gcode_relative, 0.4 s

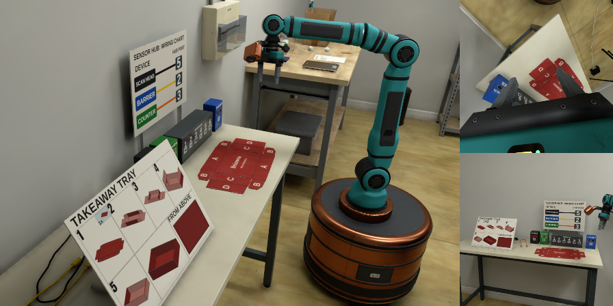R 509 -316 243, 13 14 -98, -13 98 12, 77. Base. Camera 1736 907 767, -58 -68 -45, -78 63 5

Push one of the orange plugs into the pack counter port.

G91 G1 X10.8 Y0.1 Z29.6 A10.7 B-8.5 C6.0 S56.3
